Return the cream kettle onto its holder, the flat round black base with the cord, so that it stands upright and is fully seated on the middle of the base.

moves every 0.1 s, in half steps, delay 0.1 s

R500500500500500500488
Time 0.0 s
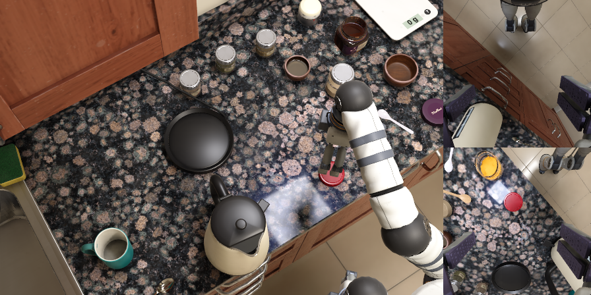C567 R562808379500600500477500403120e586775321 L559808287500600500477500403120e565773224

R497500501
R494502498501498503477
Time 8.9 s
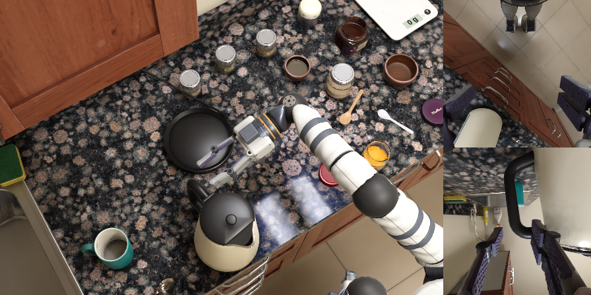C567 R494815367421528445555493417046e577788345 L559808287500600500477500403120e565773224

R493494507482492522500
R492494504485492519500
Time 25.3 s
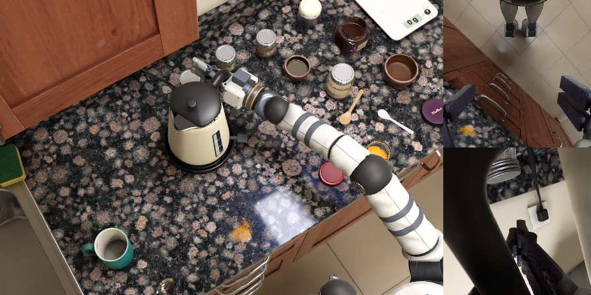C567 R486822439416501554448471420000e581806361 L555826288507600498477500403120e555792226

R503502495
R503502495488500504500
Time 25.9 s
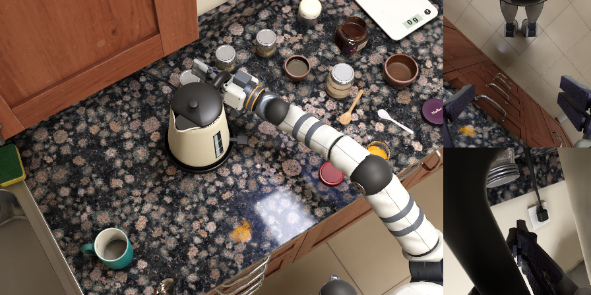C567 R486823439416501554448469420000e581806361 L555826288507600498477500403120e555792226

hold
hold
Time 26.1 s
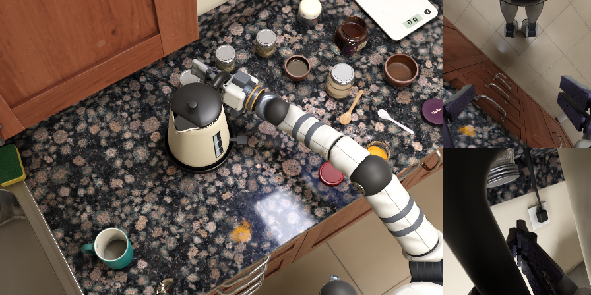C567 R486823439416501554448470420000e581806361 L555826288507600498477500403120e555792226

hold
R503504499494500498500
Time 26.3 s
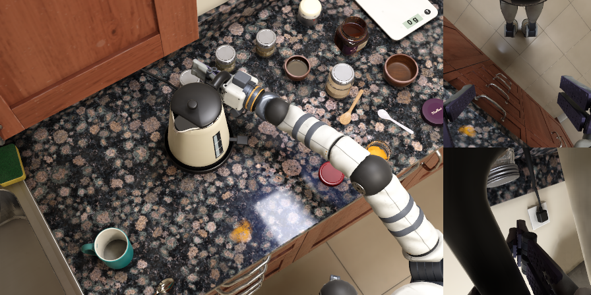C567 R486823439416501554448470420000e581806361 L555826288507600498477500403120e555792226

hold
R502502501
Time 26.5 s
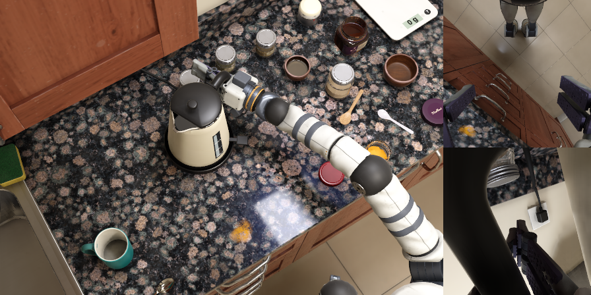C567 R486823439416501554448470420000e581806361 L555826288507600499477500403120e555792226

R503502502497500498500
R502502504498500496500
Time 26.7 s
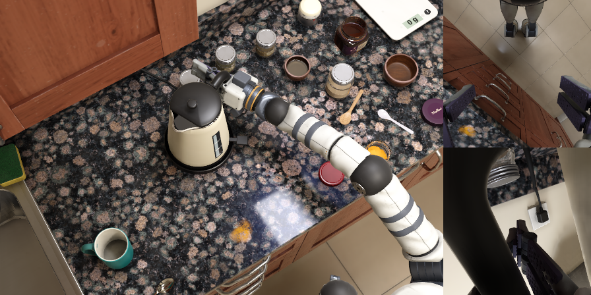C567 R486823439416502554448470420000e581806361 L555826288507600499477500403120e555792226

hold
R502500504
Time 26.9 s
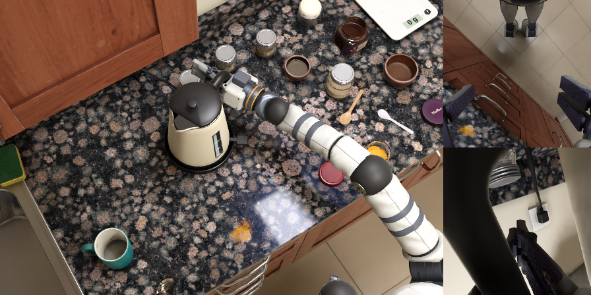C567 R486823439416502555447471420000e581806361 L555826288507600499477500403120e555792226

R502502504497500498500
hold
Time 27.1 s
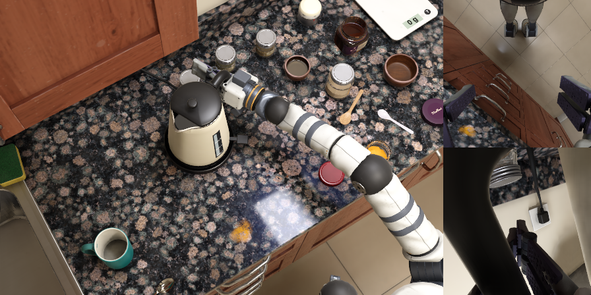C567 R486823439416503555447471420000e581806362 L555826288507600499477500403120e555792226

hold
hold
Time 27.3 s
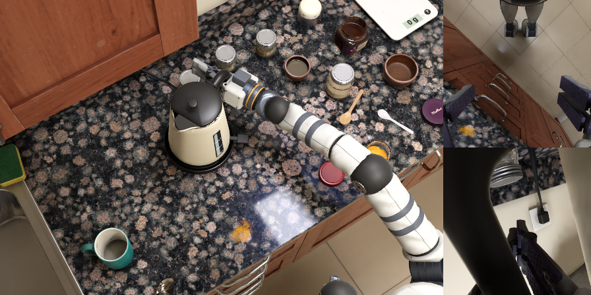C567 R486823439416503555447471420000e581807362 L555826288507600499477500403120e555792226

hold
R504502501498502499500
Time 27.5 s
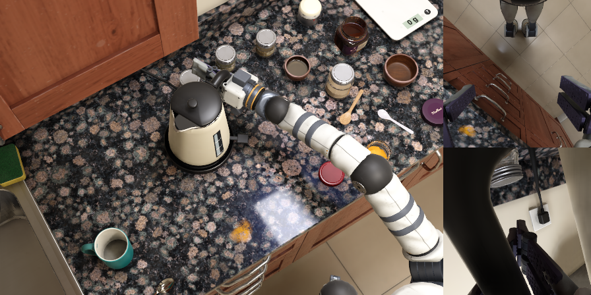C567 R486823439416503555447471420000e581807362 L555826288507600499477500403120e555792226

R506502502498504499500
R508502503496506499500
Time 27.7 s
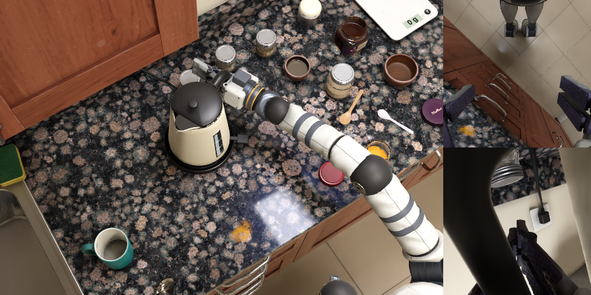C567 R486823439417503555447472420000e581806361 L555826288507600499477500403120e555792226

R509502501497506501500
R510502500497506501500
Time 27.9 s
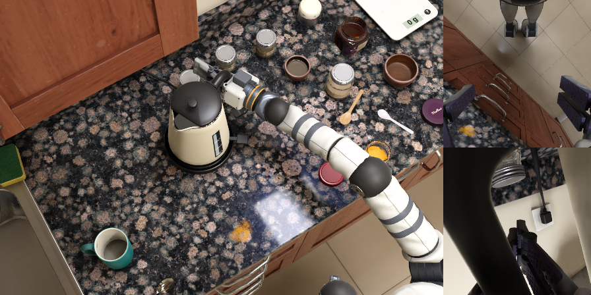C567 R487823440418503557445471422000e580806360 L555826288507600498477500403120e555792226

R507502500497506501500e475504473
R504502501e474508475
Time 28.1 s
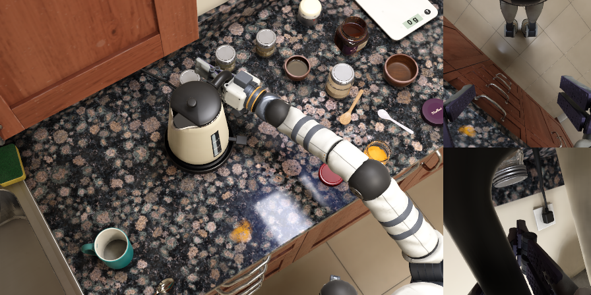C567 R488823440419504559443472423000e579805358 L555826288507600498477500403120e555792226

R503500499499502502500e485506487
Re492502497
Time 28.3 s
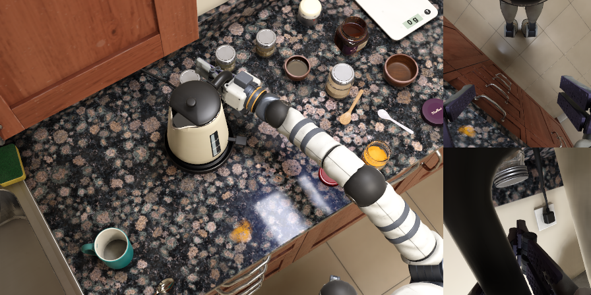C567 R488823440420504560442472424000e577806355 L555826288507600498477500403120e555793226

Re498500503
Re498500503
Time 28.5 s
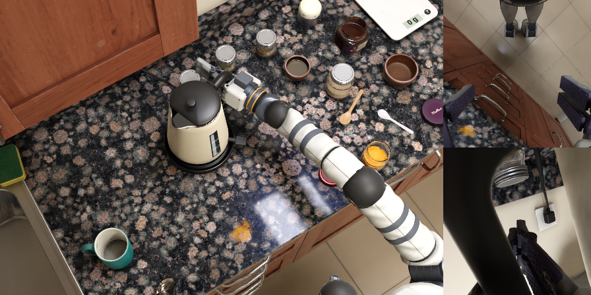C567 R488823440420504560441472424000e576806354 L555826288507600498477500403120e556793226

Re499500504
hold
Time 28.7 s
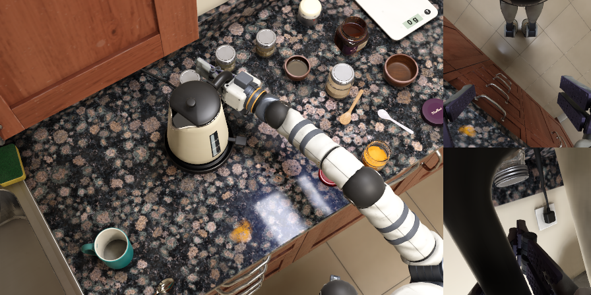C567 R488823440420504560441472424000e576806354 L555826288507600499477500403120e556793226

hold
R500500500496498502500
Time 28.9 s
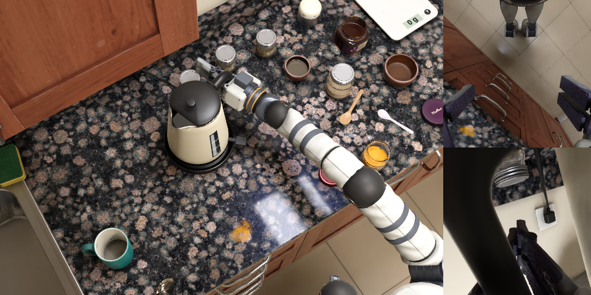C567 R488823440420504560441472424000e576806354 L555826288507600498477500403120e556793226

hold
R498500499495496504500e482512490
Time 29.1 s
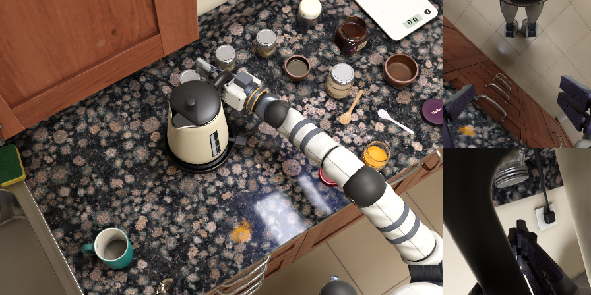C567 R488823440420504560441472424000e577806355 L555826288507600499477500403120e556793226

R496498495495494504500e482512490
R496498495e496506502
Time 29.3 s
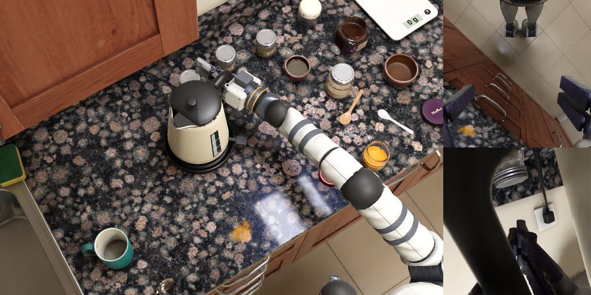C567 R488823440420504559442471424000e575807354 L555826288507600499477500403120e556793226

R495498497495496504500e503500509
R497500498e505498513
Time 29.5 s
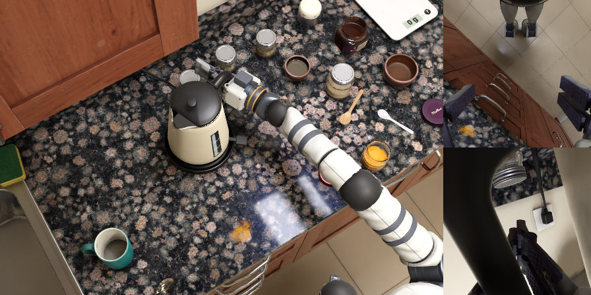C567 R488823439419505558443472423000e575808353 L555826288507600499477500403120e555793227

R497500498493496503500e505498511
Re504498508
